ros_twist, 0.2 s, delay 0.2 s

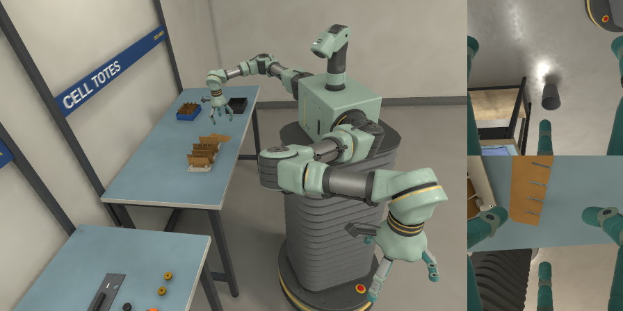R 372 -598 114, 0 0 -100, -87 -50 0, 89, tips 0 -53 147, 45 26 147, -45 26 147. L 195 576 303, 0 0 -100, 0 -100 0, 142, tips 0 82 147, 71 -41 147, -71 -41 147. Base. Camera 532 874 934, -10 -80 -59, -96 23 -14

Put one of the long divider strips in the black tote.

right_twist: {linear: {x: 0.033, y: -0.007, z: -0.127}, angular: {x: 0.00, y: 0.01, z: 0.32}}
right_gripper: {position: 0.089}
right_thumb: {thumb_x: 0.000, thumb_y: 0.000, thumb_z: 0.000}
right_index: {index_x: 0.000, index_y: 0.000, index_z: 0.000}
right_middle: {middle_x: 0.000, middle_y: 0.000, middle_z: 0.000}
left_twist: {linear: {x: 0.000, y: 0.000, z: 0.000}, angular: {x: 0.00, y: 0.00, z: 0.00}}
left_gripper: {position: 0.142}
left_thumb: {thumb_x: 0.000, thumb_y: 0.000, thumb_z: 0.000}
left_index: {index_x: 0.000, index_y: 0.000, index_z: 0.000}
left_middle: {middle_x: 0.000, middle_y: 0.000, middle_z: 0.000}
cmd_vel: {linear: {x: 0.000, y: 0.000}, angular: {z: 0.00}}
